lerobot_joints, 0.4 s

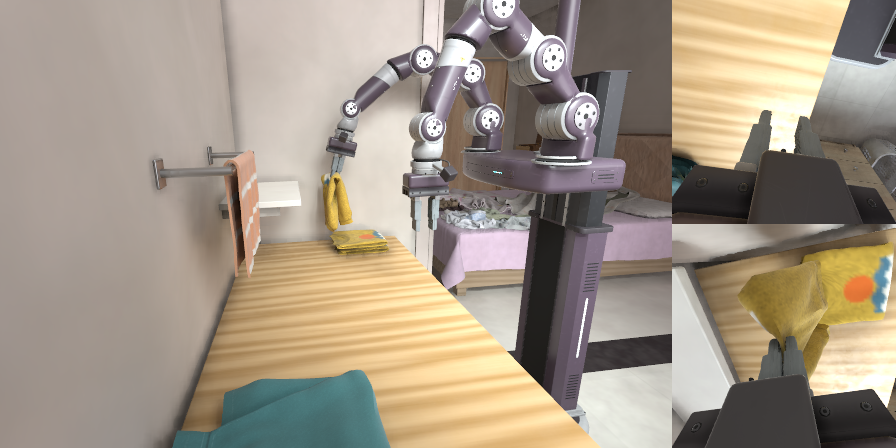R joints 4 25 36 67 0 37 85, 572 -227 1049, 25 -2 -97, -97 -1 -25, 6. L joints 5 39 1 118 0 23 -95, 422 219 980, -1 0 -100, -100 0 1, 30. Torso joints 794. Base. Camera 742 1007 1212, -13 -96 -26, -99 14 -3
{"right_j1.pos": 4.3, "right_j2.pos": 25.3, "right_j3.pos": 36.0, "right_j4.pos": 67.5, "right_j5.pos": 0.0, "right_j6.pos": 36.6, "right_j7.pos": 85.2, "right_grip.pos": 7, "left_j1.pos": 4.9, "left_j2.pos": 39.5, "left_j3.pos": 0.6, "left_j4.pos": 117.5, "left_j5.pos": 0.4, "left_j6.pos": 23.0, "left_j7.pos": -95.1, "left_grip.pos": 31, "t1.pos": 793.9, "forward.pos": 0.0, "left.pos": 0.0, "turn_left.pos": 0.0}

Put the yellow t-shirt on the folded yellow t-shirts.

{"right_j1.pos": 4.4, "right_j2.pos": 25.4, "right_j3.pos": 36.4, "right_j4.pos": 67.4, "right_j5.pos": 0.7, "right_j6.pos": 34.8, "right_j7.pos": 84.7, "right_grip.pos": 7, "left_j1.pos": 4.8, "left_j2.pos": 39.5, "left_j3.pos": 0.6, "left_j4.pos": 117.5, "left_j5.pos": 0.4, "left_j6.pos": 23.0, "left_j7.pos": -95.0, "left_grip.pos": 31, "t1.pos": 793.9, "forward.pos": 0.0, "left.pos": 0.0, "turn_left.pos": 0.0}
